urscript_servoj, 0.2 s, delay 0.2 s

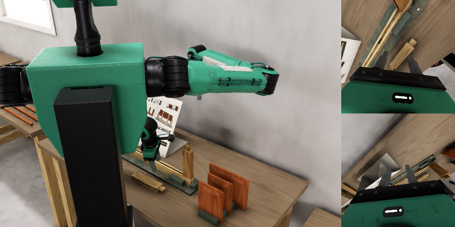R joints 55 65 -57 107 -103 95 -69, 535 -402 1100, -1 0 -100, -96 -27 1, 42. L joints 62 -9 -115 102 45 -77 15, 280 -182 899, 17 -14 -98, -93 31 -20, 58. Torso joints 820. Base. Camera -946 -172 1775, 89 -6 -46, -8 -100 -3
servoj([0.9649, 1.1418, -0.9975, 1.8692, -1.7940, 1.6532, -1.2002]) # right
rq_move(158) # right
servoj([1.0839, -0.1632, -2.0097, 1.7809, 0.7880, -1.3370, 0.2637]) # left
rq_move(122) # left
set_torso([0.820])
set_base([0.000, 0.000, 0.0000])

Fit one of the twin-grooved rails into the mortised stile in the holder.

servoj([1.1483, -0.2110, -2.0742, 1.7177, 0.9588, -1.3834, 0.0171]) # left
